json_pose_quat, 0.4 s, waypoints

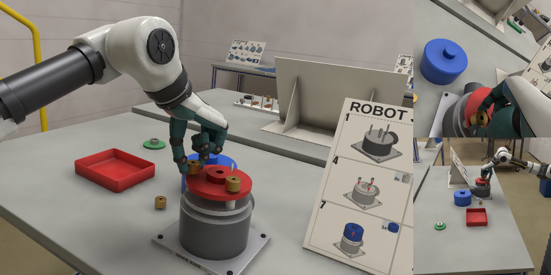R 495 -583 154, 0 0 -100, 97 -25 1, 9, tips 15 29 124, 15 63 125, 6 44 69, -10 40 61, -21 40 55. Base. Camera 79 -900 387, 77 54 -33, 60 -80 8
{"arm": {"position": [0.495, -0.583, 0.154], "rotation": [0.002, 0.790, 0.613, 0.001], "gripper": 0.009, "thumb": [0.015, 0.029, 0.124], "index": [0.015, 0.063, 0.125], "middle": [0.006, 0.044, 0.069], "ring": [-0.010, 0.040, 0.061], "little": [-0.021, 0.040, 0.055]}, "base": [0.000, 0.000, 0.000]}

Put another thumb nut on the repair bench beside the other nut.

{"arm": {"rotation": [0.002, 0.692, 0.722, -0.001], "gripper": 0.000, "thumb": [0.016, 0.044, 0.120], "index": [0.017, 0.052, 0.122], "middle": [0.006, 0.044, 0.065], "ring": [-0.010, 0.041, 0.058], "little": [-0.021, 0.040, 0.052]}}
